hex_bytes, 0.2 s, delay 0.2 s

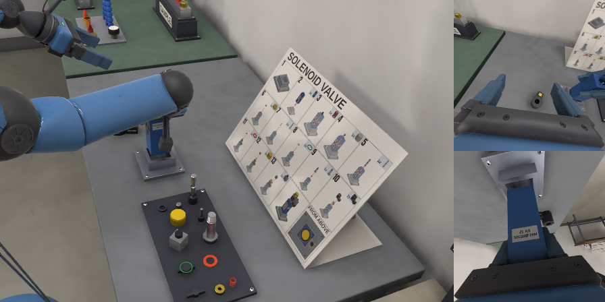R -130 583 831, -27 72 64, -93 0 -38, 51. L -278 492 961, 69 58 43, 48 8 -88, 94. Base. Camera 709, 4 63 77, 100 -7 0

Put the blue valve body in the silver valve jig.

82A80482C800800800918800800800800800800000800800800
